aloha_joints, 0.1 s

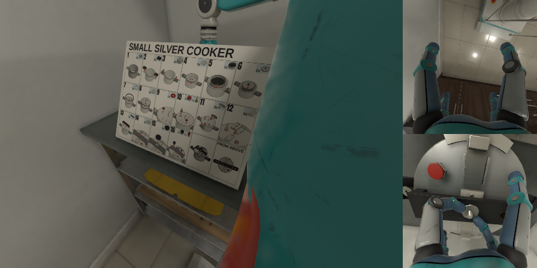R joints 25 89 -33 89 91 -80 39, 385 -583 138, 0 0 -100, 84 -54 0, 23, tips 0 -19 111, 83 0 118, 0 17 111, -83 0 119. L joints 61 81 -70 139 -98 79 -48, 302 298 149, 0 0 -100, -50 -87 0, 126, tips 0 73 123, 73 0 123, 0 -73 123, -73 0 123. Torso joints 506. Base. Head -60 38. Camera 119 -75 292, 39 -68 -62, -87 -50 0
[1.068, 1.414, -1.225, 2.424, -1.716, 1.372, -0.835, 1.00, 0.000, 0.073, 0.123, 0.073, 0.000, 0.123, 0.000, -0.073, 0.123, -0.073, 0.000, 0.123, 0.433, 1.556, -0.584, 1.560, 1.586, -1.388, 0.685, 0.18, 0.000, -0.019, 0.111, 0.083, 0.000, 0.118, 0.000, 0.017, 0.111, -0.083, 0.000, 0.119, 0.506, 0.000, 0.000, 0.000, -1.046, 0.662]

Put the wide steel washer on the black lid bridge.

[1.068, 1.414, -1.225, 2.424, -1.716, 1.372, -0.835, 1.00, 0.000, 0.073, 0.123, 0.073, 0.000, 0.123, 0.000, -0.073, 0.123, -0.073, 0.000, 0.123, 0.437, 1.553, -0.585, 1.557, 1.585, -1.391, 0.684, 0.18, 0.000, -0.020, 0.111, 0.083, 0.000, 0.118, 0.000, 0.018, 0.111, -0.083, 0.000, 0.119, 0.506, 0.000, 0.000, 0.000, -1.044, 0.663]
